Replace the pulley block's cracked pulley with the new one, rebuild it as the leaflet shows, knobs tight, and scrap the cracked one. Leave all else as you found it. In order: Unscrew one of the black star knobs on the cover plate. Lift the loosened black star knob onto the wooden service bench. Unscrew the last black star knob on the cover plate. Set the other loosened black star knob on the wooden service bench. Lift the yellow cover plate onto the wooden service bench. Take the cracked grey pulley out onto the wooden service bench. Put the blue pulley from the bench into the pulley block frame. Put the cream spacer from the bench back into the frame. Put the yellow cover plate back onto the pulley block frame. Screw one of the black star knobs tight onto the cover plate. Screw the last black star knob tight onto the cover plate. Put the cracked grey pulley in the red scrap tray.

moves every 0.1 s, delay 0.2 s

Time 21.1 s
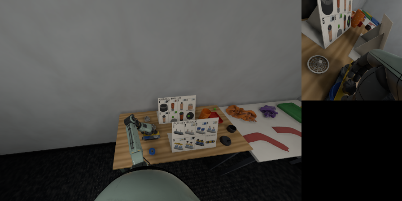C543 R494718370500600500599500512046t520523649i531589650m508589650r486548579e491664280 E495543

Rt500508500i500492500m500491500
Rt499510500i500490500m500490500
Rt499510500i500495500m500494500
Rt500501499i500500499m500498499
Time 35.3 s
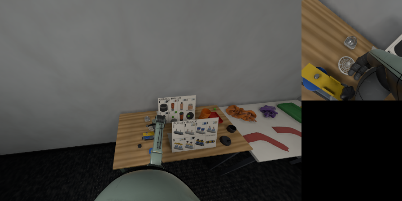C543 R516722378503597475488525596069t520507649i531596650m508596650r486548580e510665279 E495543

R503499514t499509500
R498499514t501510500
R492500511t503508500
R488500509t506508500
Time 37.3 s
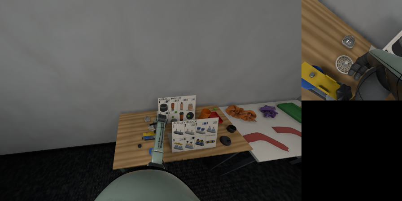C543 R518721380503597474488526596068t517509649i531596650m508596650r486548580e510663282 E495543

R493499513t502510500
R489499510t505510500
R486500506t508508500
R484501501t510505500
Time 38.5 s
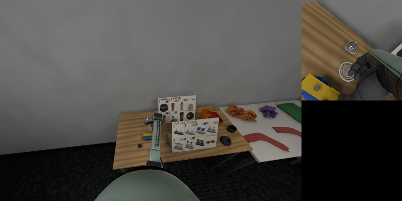C543 R511721379503597475488525596059t529518649i531596650m508596650r486548580e508664280 E495543

R511500496t491497500
R506500499t490501499
Rt492503499
Rt494506499
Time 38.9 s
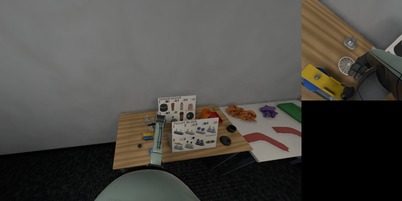C543 R515721377503597475488526596068t522508649i531596650m508596650r486548580e509665278 E495543

Rt496507500
R502500502t498508500
R507500504t499509500
R510500507t500510500
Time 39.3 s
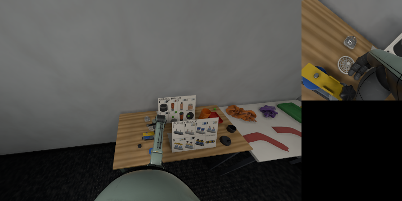C543 R515721377503597474488526596067t517510648i531596650m508596650r486548580e509665279 E495543

R509500511t500511500
R505499515t501512500
R500499515t503511499
R495500513
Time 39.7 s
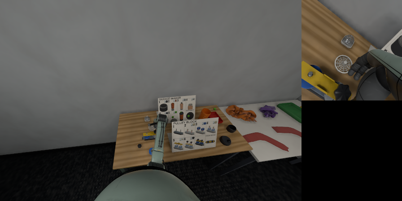C543 R519721381503597474488526596062t515515649i531596650m508596650r486548580e510663283 E495543

R490500511t506507500
R486500508t506504500
R484501504t508501501
R484501498t508497501
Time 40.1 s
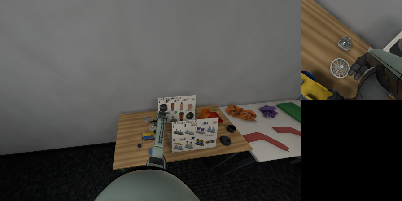C543 R517721385503597474488526596053t514524648i531596650m508596650r486548580e510661287 E495543

R485501492t508493501
R489501487t506491501
R493501484t504488501
R498502483t500486501
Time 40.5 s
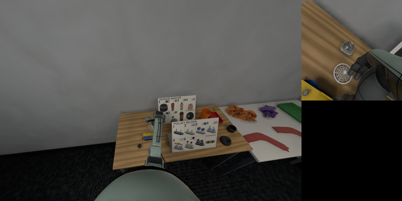C543 R511721384503597475488526596049t524528648i531596650m508596650r486548580e508662285 E495543

R504502485t496485501
R507500486t493487501
R502495487t491490500
R497489489500501500500t491495500
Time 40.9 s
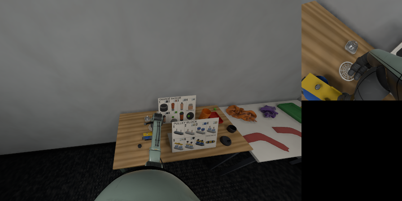C543 R511721379503597475488526596060t528516649i531596650m508596650r486548580e508665279 E495543

R496483493500503500500t495501500
R498482496500508499500t499503500i500497500m500497500
R501489498501517498500t501507500i500495500m500495500
R503497498503525497500t501509500i500494500m500495500
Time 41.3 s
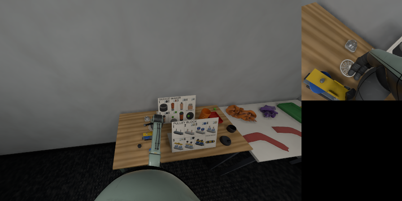C543 R510715376502597475492525597066t518510649i531596650m508596650r486548580e507666276 E495543

R504499497503528497500t501501500i500498500m500499500
R504499497504529497500t501512499i499492499m500493499r500500498
R504499497504530496500t500501500i500499500m500499500r501500500
R503498497503530496500t500504500r500500501
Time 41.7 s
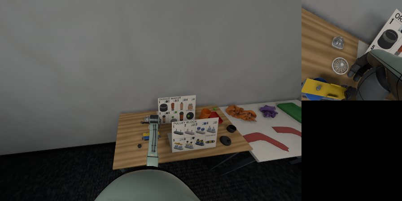C543 R511713375497598479530521593055t519517649i531590650m508591650r486548580e504667272 E495543

R503498498503530496500r500500501
R504499498503530496500t500502500
R503499497503530496500
R502499497504530496500
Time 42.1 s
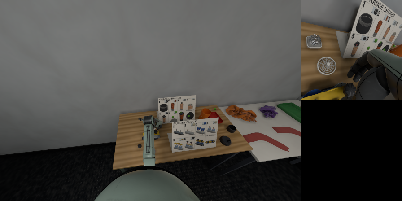C543 R513713374494599487570513571049t520521649i531589650m508589650r487548580e502667272 E495543

R503499497504530496500
R503499497503530496500
R502498498502527497500
R503499499502523497500
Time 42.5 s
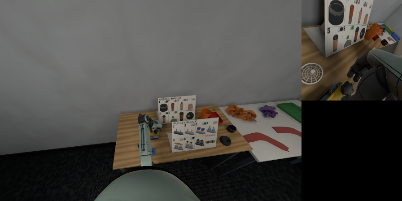C543 R514712373496600497596504527048t520522649i531589650m508590650r487548580e499665278 E495543

R502499499501517498500
R501499499501511499500
hold
hold
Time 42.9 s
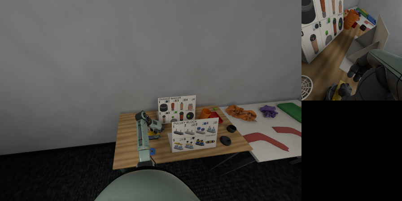C543 R515711373499600500600501501048t520522649i531589650m508590650r487548580e497663283 E495543

R499506500499496500500
R499513500499493500500t500501500i500499500m500499500
R500515499500494500500
R500513499
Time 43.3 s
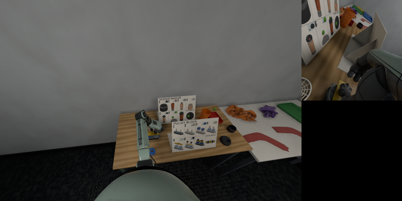C543 R515714373499600500600501504047t520523649i531589650m508589650r487548580e497663282 E495543

R500508499
hold
hold
R500500500t500502500i500497500m500498500
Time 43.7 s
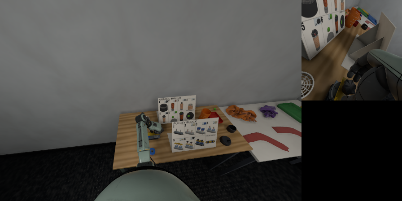C543 R515718372499600500600501507046t520523649i531588650m508589650r487548580e498664281 E495543

Rt500506500i500494500m500495500
Rt500509500i500491500m500492500
Rt500511500i500490500m500490500
Rt500503500i500494500m500495500
